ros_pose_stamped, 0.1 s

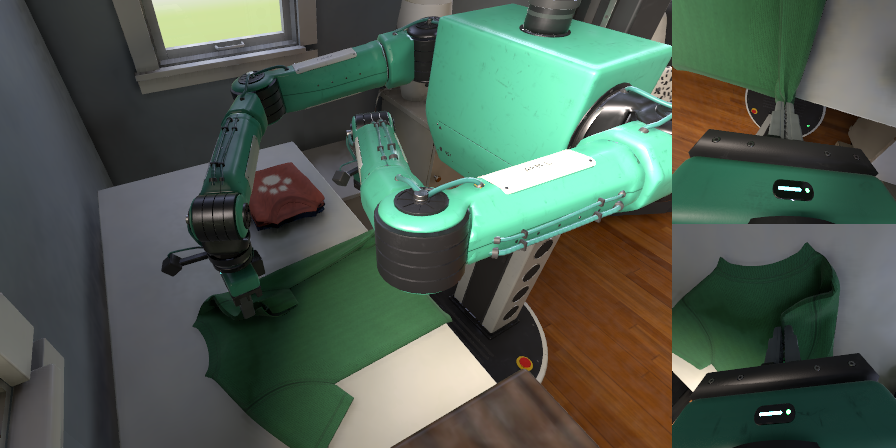R 644 -13 38, 0 10 -100, 0 -100 -10, 4. L 311 -74 56, -1 21 -98, 0 -98 -21, 2. Base. Camera 711 434 628, -37 -64 -67, -87 50 0
right_pose: {position: {x: 0.6442, y: -0.0131, z: 0.0383}, orientation: {x: -0.999, y: -0.001, z: 0.002, w: 0.049}}
right_gripper: {position: 0.0037}
left_pose: {position: {x: 0.3111, y: -0.0735, z: 0.0558}, orientation: {x: -0.994, y: 0.001, z: 0.005, w: 0.108}}
left_gripper: {position: 0.0019}
base: {forward: 0.0000, left: 0.0000, turn_left: 0.000}

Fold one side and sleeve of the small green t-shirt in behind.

right_pose: {position: {x: 0.6444, y: -0.0100, z: 0.0377}, orientation: {x: -0.999, y: -0.001, z: -0.002, w: 0.037}}
right_gripper: {position: 0.0053}
left_pose: {position: {x: 0.3094, y: -0.0617, z: 0.0517}, orientation: {x: -0.998, y: -0.003, z: 0.005, w: 0.063}}
left_gripper: {position: 0.0009}
